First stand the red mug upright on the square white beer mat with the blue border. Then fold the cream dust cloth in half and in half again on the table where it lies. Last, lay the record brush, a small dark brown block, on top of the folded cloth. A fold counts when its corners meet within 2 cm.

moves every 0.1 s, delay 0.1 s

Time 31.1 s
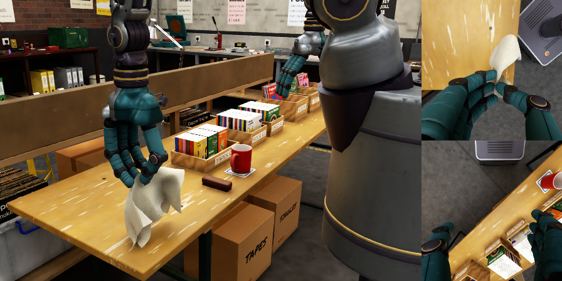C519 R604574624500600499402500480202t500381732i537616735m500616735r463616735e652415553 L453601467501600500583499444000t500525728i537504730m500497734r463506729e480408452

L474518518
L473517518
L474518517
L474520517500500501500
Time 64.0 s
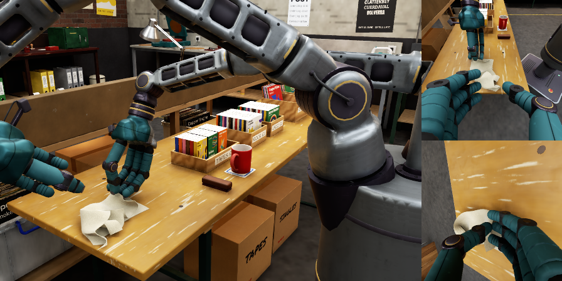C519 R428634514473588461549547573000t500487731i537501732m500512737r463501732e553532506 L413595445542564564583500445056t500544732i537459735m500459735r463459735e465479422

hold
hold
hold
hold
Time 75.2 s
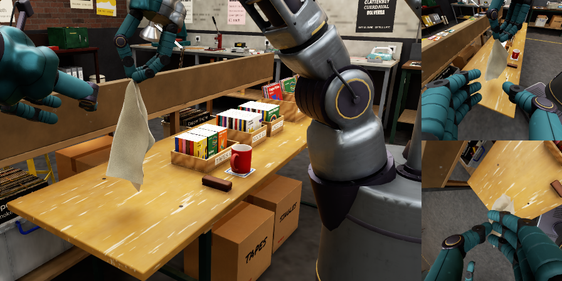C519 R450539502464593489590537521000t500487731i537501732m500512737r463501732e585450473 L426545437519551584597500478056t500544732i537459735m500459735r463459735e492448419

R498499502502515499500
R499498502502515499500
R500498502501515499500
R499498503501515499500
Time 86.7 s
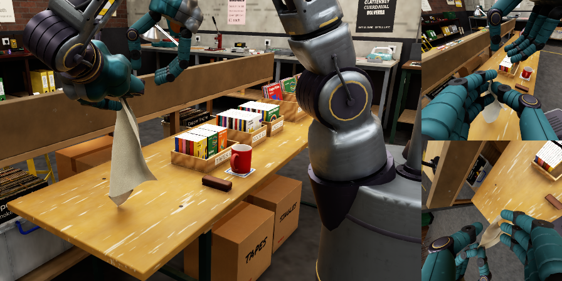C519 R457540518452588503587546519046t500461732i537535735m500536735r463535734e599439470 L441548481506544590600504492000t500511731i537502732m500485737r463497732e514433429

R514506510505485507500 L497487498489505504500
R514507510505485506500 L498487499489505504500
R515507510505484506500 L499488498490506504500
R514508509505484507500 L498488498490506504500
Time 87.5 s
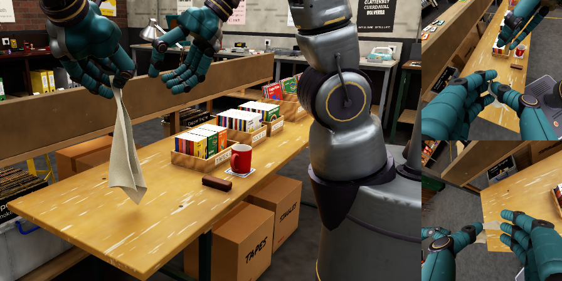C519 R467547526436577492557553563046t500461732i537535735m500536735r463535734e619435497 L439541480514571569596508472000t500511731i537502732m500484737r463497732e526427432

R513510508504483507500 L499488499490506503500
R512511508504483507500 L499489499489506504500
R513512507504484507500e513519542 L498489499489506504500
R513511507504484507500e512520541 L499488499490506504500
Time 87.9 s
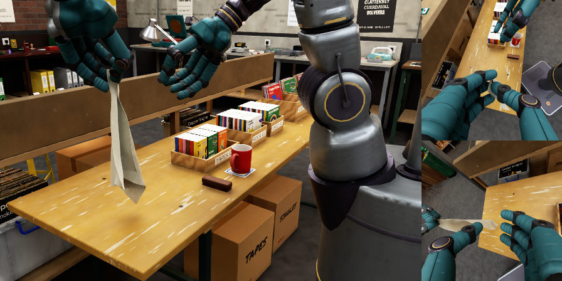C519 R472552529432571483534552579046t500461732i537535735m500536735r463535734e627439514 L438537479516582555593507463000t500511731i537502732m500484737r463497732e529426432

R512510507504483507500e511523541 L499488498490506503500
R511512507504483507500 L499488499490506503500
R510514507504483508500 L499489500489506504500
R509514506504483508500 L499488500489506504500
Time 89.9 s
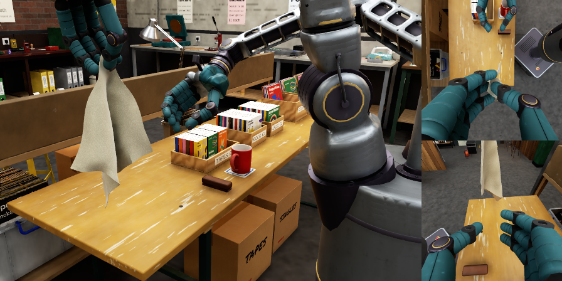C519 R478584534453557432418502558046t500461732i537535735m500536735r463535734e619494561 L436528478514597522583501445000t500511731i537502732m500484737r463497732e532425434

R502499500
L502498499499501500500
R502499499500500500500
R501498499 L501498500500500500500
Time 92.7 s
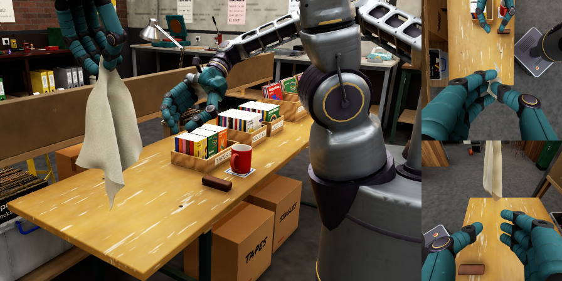C519 R478585534454557432417500556046t500461732i537535735m500536735r463535734e618495561 L436529477514597522583500444000t500511731i537502732m500484737r463497732e531425434

hold
hold
hold
hold
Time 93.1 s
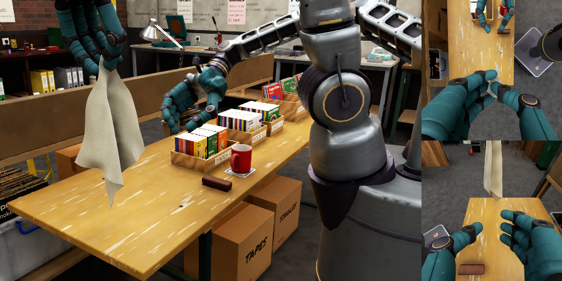C519 R478585534454557432417500556046t500461732i537535735m500536735r463535734e618495561 L436529477514597522583500444000t500511731i537502732m500484737r463497732e531425434

hold
hold
hold
hold
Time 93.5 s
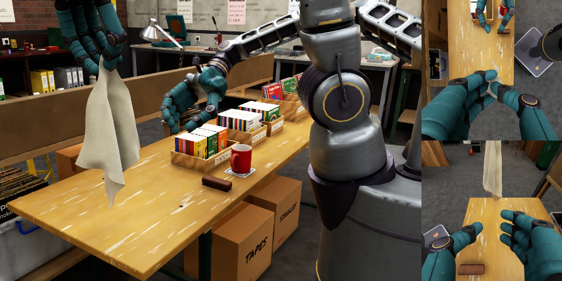C519 R478585534454557432417500556046t500461732i537535735m500536735r463535734e618495561 L436529477514597522583500444000t500511731i537502732m500484737r463497732e531425434

hold
hold
hold
hold
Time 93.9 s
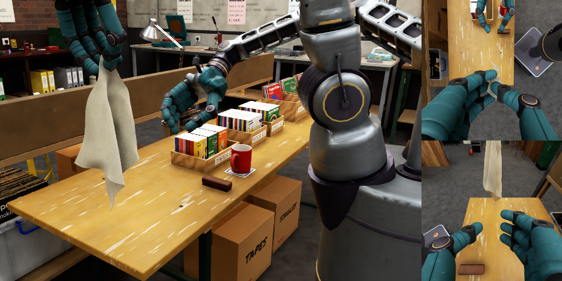C519 R478585534454557432417500556046t500461732i537535735m500536735r463535734e618495561 L436529477514597522583500444000t500511731i537502732m500484737r463497732e531425434

hold
hold
hold
hold
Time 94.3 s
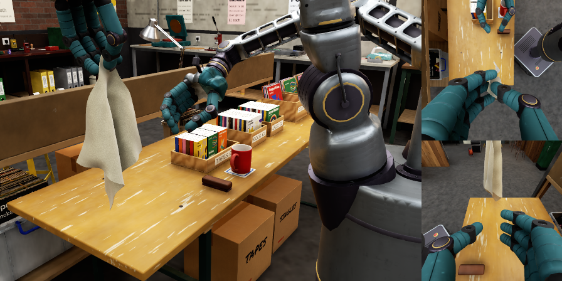C519 R478585534454557432417500556046t500461732i537535735m500536735r463535734e618495561 L436529477514597522583500444000t500511731i537502732m500484737r463497732e531425434

hold
hold
hold
hold
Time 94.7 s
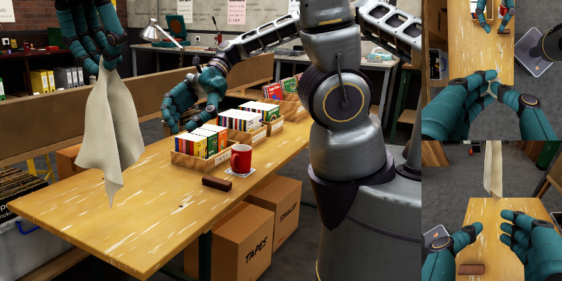C519 R478585534454557432417500556046t500461732i537535735m500536735r463535734e618495561 L436529477514597522583500444000t500511731i537502732m500484737r463497732e531425434

hold
hold
hold
hold
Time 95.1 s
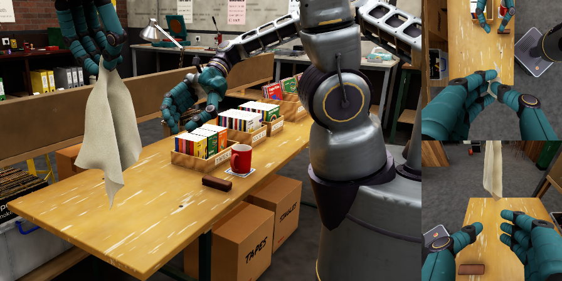C519 R478585534454557432417500556046t500461732i537535735m500536735r463535734e618495561 L436529477514597522583500444000t500511731i537502732m500484737r463497732e531425434

hold
hold
hold
hold
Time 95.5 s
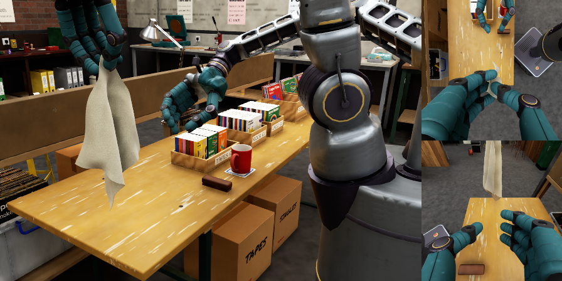C519 R478585534454557432417500556046t500461732i537535735m500536735r463535734e618495561 L436529477514597522583500444000t500511731i537502732m500484737r463497732e531425434

hold
hold
hold
hold
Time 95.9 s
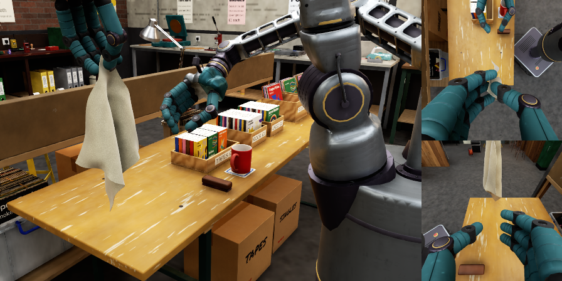C519 R478585534454557432417500556046t500461732i537535735m500536735r463535734e618495561 L436529477514597522583500444000t500511731i537502732m500484737r463497732e531425434

hold
R494501491495498503500
R488504482489495505500
R483508477485494507500
R481507476484494509500
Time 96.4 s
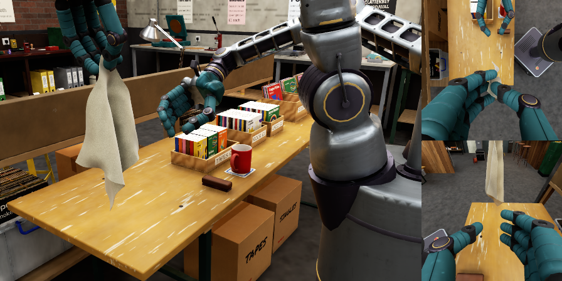C519 R474587529455548425414501552046t500461732i537535735m500536735r463535734e615502563 L436529477514597522583500444000t500511731i537502732m500484737r463497732e531425434

R482508475484494509500
R481507473483494509500
R481507472483494509500
R481508472484494509500
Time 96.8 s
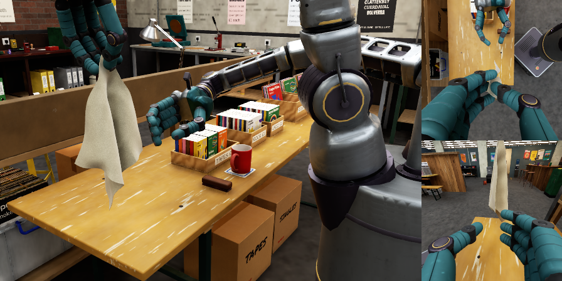C519 R466589519459525412409502542046t500461732i537535735m500536735r463535734e604526563 L436528477514597522583500444000t500511731i537502732m500484737r463497732e532425434

R481507469488496507500
R481505464492498504500
R484502465496500502500
R488501469
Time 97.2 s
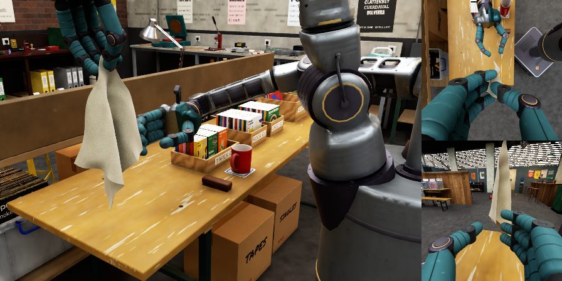C519 R458592505465508407407500536046t500461732i537535735m500536735r463535734e591546555 L436529477514597521583500444000t500511731i537502732m500484737r463497732e532425434

R492500478 L502498500
R495499483
R496499487
R497499487500501500500
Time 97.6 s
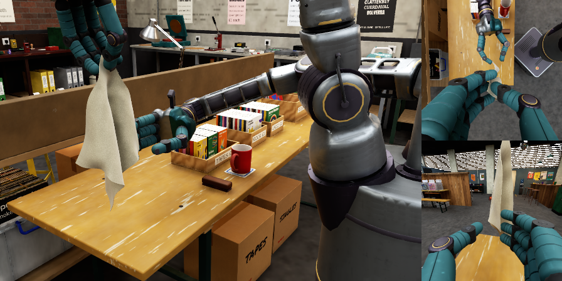C519 R455593497464507407407500536046t500461732i537535735m500536735r463535734e588547553 L436529478514597521583500444000t500511731i537502732m500484737r463497732e532425434

R499498491
hold
hold
hold
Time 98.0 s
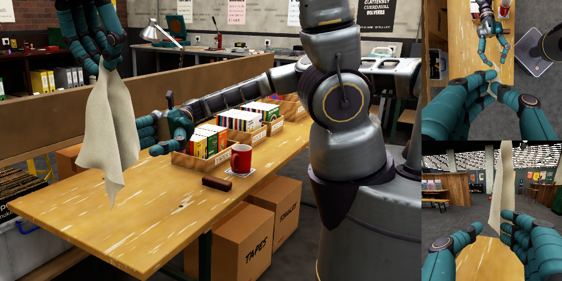C519 R454593494463507407407500537046t500461732i537535735m500536735r463535734e588546553 L436529478514597522583500444000t500511731i537502732m500484737r463497732e532425434

hold
hold
R501498499
hold
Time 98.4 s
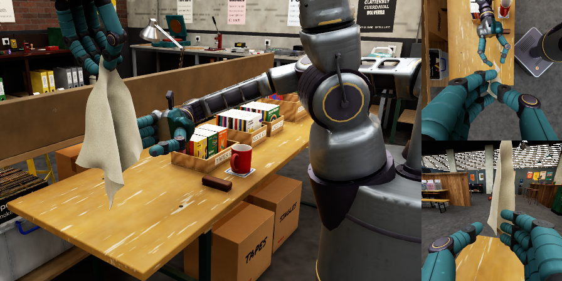C519 R454593494463507407407500537046t500461732i537535735m500536735r463535734e588546553 L436529478514597522583500444000t500511731i537502732m500484737r463497732e532425434

hold
hold
hold
hold
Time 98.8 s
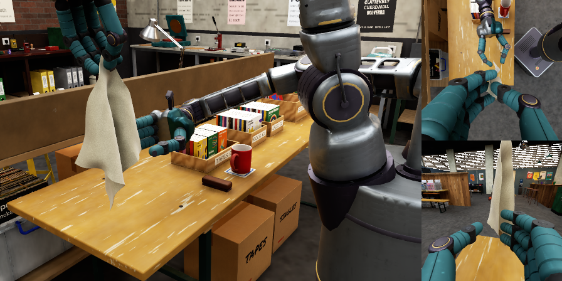C519 R454593494463507407407500537046t500461732i537535735m500536735r463535734e588546553 L436529478514597522583500444000t500511731i537502732m500484737r463497732e532425434

hold
hold
hold
hold
hold
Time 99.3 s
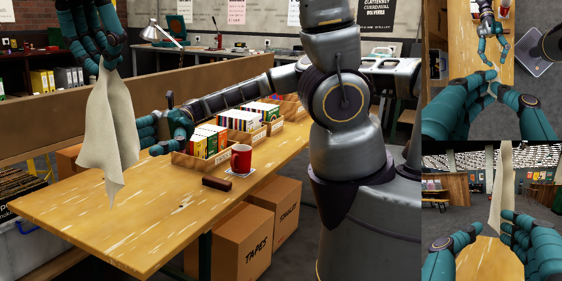C519 R454593494463507407407500537046t500461732i537535735m500536735r463535734e588546553 L436529478514597522583500444000t500511731i537502732m500484737r463497732e532425434

hold
R499498501t500501500i500499500m500499500r500499500
R497498503t500504500i500495500m500495500r500495500
R496498503
R496498503t500504500i500495500m500495500r500495500
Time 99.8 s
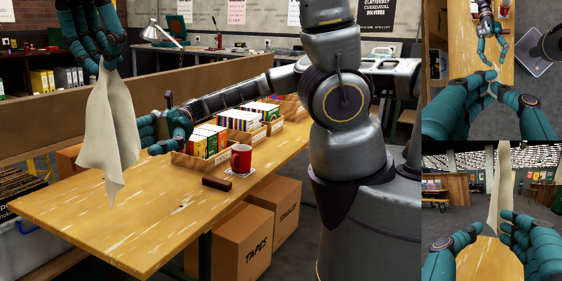C519 R452593495463507407407500537041t500463732i537533735m500533735r463533734e587547552 L436529478514597522583500444000t500511731i537502732m500484737r463497732e532425434

Rt500504500i500495500m500495500r500495500
Rt500504500i500495500m500495500r500495500
R501498499t500504500i500495500m500495500r500495500
Rt500504500i500495500m500495500r500495500
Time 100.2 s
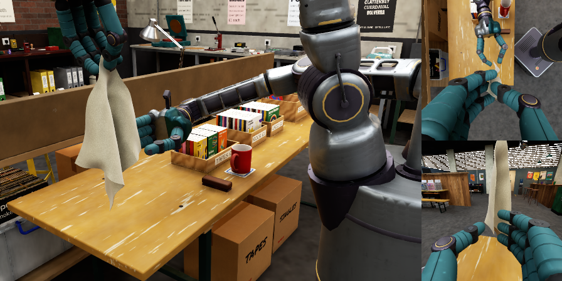C519 R451593496463507407407500537031t500468731i537527735m500527735r463527734e585548551 L436529478514597522583500444000t500511731i537502732m500484737r463497732e532425434

Rt500504500i500495500m500495500r500495500
Rt500504500i500495500m500495500r500495500
Rt500504500i500495500m500495500r500495500
Rt500504500i500495500m500495500r500495500
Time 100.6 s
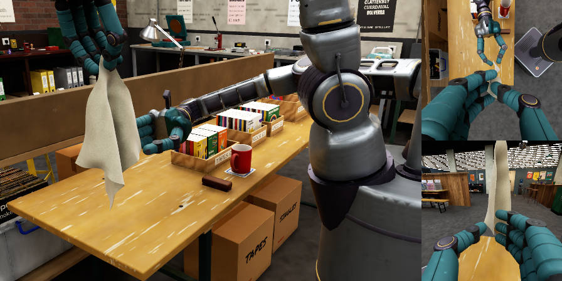C519 R451593496463507407407500537020t500472731i537521735m500521735r463521734e585548551 L436529478514597522583500444000t500511731i537502732m500484737r463497732e532425434

Rt500504500i500495500m500495500r500495500
Rt500504500i500495500m500495500r500495500
Rt500504500i500495500m500495500r500495500
Rt500504500i500495500m500495500r500495500
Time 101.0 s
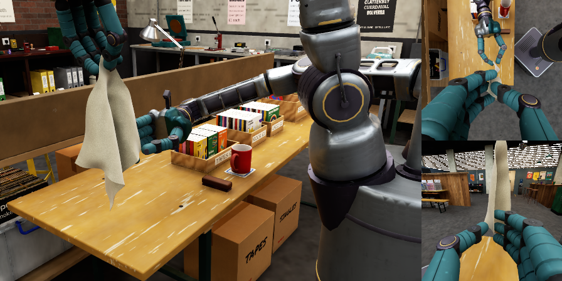C519 R451593496463507407407500537010t500477731i537515735m500515735r463515734e585548551 L436529478514597522583500444000t500511731i537502732m500484737r463497732e532425434

Rt500504500i500495500m500495500r500495500
Rt500504501m500496500r500496500
Rt500504501i500494500m500494500r500495500
Rt500505500m500495500r500495500
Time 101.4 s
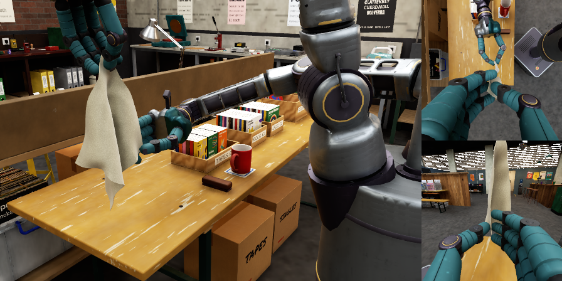C519 R451593496463507407407500537001t500481732i537510735m500510735r463509735e585548551 L436529478514597522583500444000t500511731i537502732m500484737r463497732e532425434

Rt500506500
Rt500503499r500499500
Rt500508497i500497499m500493497r500498499
Rt500513495i500494498m500490496r500495498
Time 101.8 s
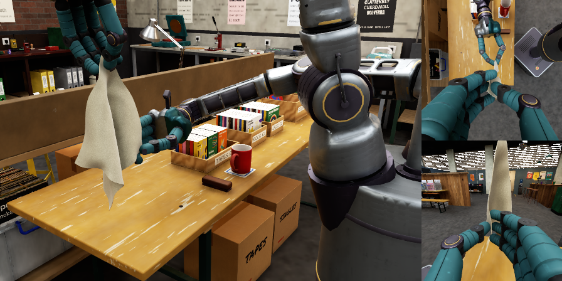C519 R451593496463507407407500537000t500482733i537506735m500510737r463506735e585548551 L436529478514597522583500444000t500511731i537502732m500484737r463497732e532425434

Rt500516493i500493497m500488495r500493497
hold
hold
hold
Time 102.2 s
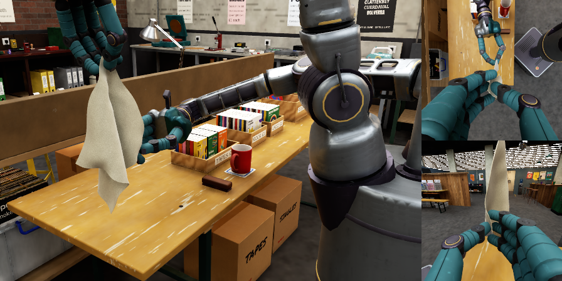C519 R451593496463507407407500537000t500485732i537501733m500510736r463499732e585548551 L436529478514597521583500444000t500511731i537502732m500484737r463497732e532425434

hold
hold
hold
hold
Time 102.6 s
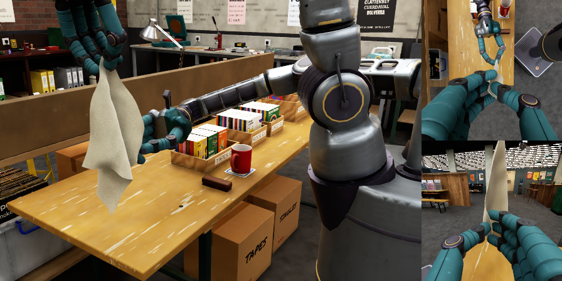C519 R451593496463507407407500537000t500485732i537501733m500510736r463499732e585548551 L436529478514597521583500444000t500511731i537502732m500484737r463497732e532425434

hold
hold
hold
hold
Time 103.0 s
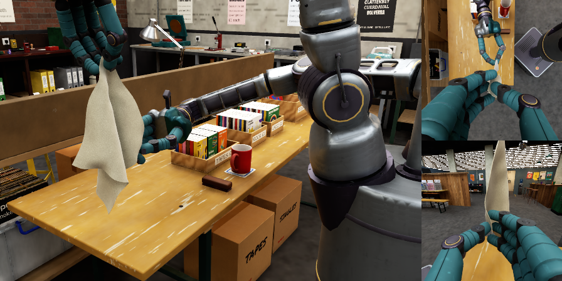C519 R451593496463507407407500537000t500485732i537501733m500510736r463499732e585548551 L436529478514597521583500444000t500511731i537502732m500484737r463497732e532425434

hold
hold
hold
hold
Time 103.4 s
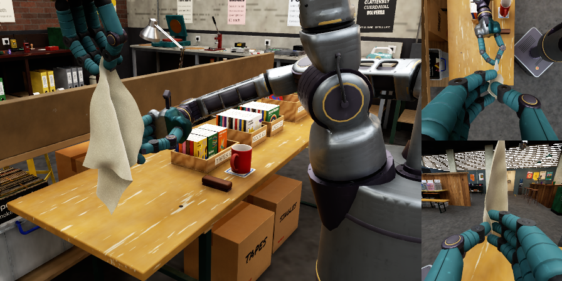C519 R451593496463507407407500537000t500485732i537501733m500510736r463499732e585548551 L436529478514597521583500444000t500511731i537502732m500484737r463497732e532425434

hold
hold
hold
hold
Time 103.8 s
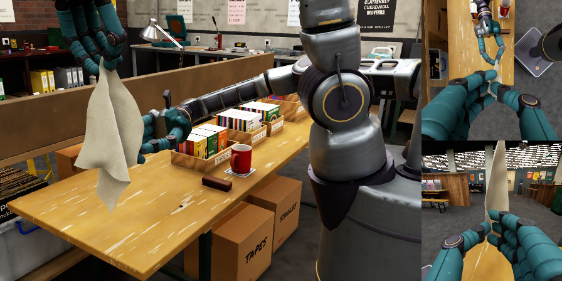C519 R451593496463507407407500537000t500485732i537501733m500510736r463499732e585548551 L436529478514597521583500444000t500511731i537502732m500484737r463497732e532425434

hold
hold
hold
hold
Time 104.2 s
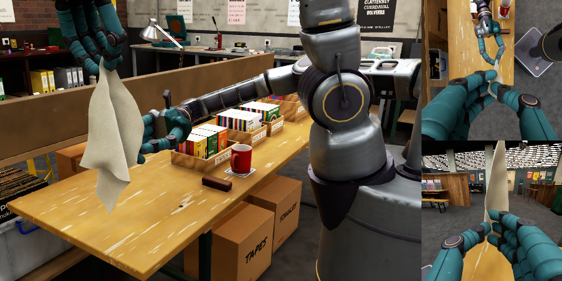C519 R451593496463507407407500537000t500485732i537501733m500510736r463499732e585548551 L436529478514597521583500444000t500511731i537502732m500484737r463497732e532425434

hold
hold
hold
hold
